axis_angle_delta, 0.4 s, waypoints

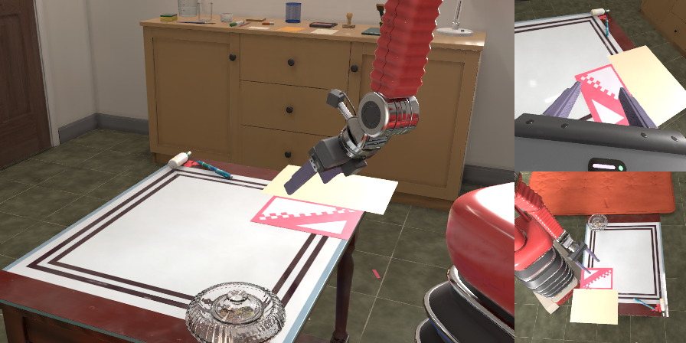R 466 267 742, 70 14 -70, 22 -97 2, 84. Camera -491 789 1195, 85 -36 -37, -39 -92 1

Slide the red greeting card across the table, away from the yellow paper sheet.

position: 2.1 -2.8 -2.2; rotation: 0.27 0.07 -0.96 4.8
